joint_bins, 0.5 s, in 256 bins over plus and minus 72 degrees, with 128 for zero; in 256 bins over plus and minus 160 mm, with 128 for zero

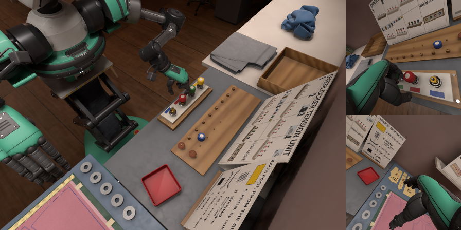R joints 89 75 -47 123 -100 94 -137, 451 -281 1122, 0 0 -100, 100 0 0, 96, tips 15 -12 123, 21 106 124, 4 106 125, -13 107 122, -28 104 102. L joints 54 54 -56 133 31 -109 93, 435 201 896, 0 0 -100, -82 -57 0, 26, tips 15 -18 125, 14 -75 126, 7 -44 74, -10 -40 66, -22 -39 59. Torso joints 227. Base. Camera 793 -237 1525, -39 43 -81, 76 65 -3

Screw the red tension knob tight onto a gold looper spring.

128 128 128 128 128 128 128 255 128 128 128 128 128 128 128 128 128 128 128 128 128 128 128 132 116 125 119 124 124 127 68 128 128 128 128 129 127 128 128 128 128 128 128 128 128 128 128 128 128 128
